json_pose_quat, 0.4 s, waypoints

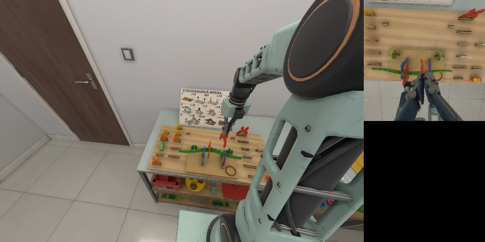R 444 -29 275, 1 -1 -100, 28 -96 1, 3. Base. Camera 2 145 735, 73 9 -68, 12 -99 0
{"arm": {"position": [0.444, -0.029, 0.275], "rotation": [0.004, 0.990, 0.141, 0.003], "gripper": 0.003}, "base": [0.000, 0.000, 0.000]}

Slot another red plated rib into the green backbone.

{"arm": {"position": [0.415, 0.008, 0.260], "rotation": [0.001, 1.000, 0.010, 0.002], "gripper": 0.000}}
